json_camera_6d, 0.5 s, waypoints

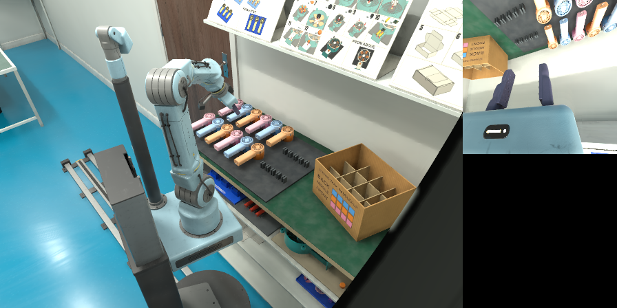R -2 -190 1413, 44 53 73, -51 -52 69, 43. Base. Camera 1085, -7 -78 -63
{"arm": {"position": [-0.002, -0.190, 1.413], "rotation": [-0.743, 0.669, -0.039, -0.507, -0.523, 0.685], "gripper": 0.043}, "base": [0.000, 0.000, 0.000]}

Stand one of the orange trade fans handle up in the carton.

{"arm": {"position": [-0.026, -0.197, 1.425], "rotation": [-0.649, 0.753, -0.107, -0.629, -0.453, 0.632], "gripper": 0.043}, "base": [0.000, 0.000, 0.000]}
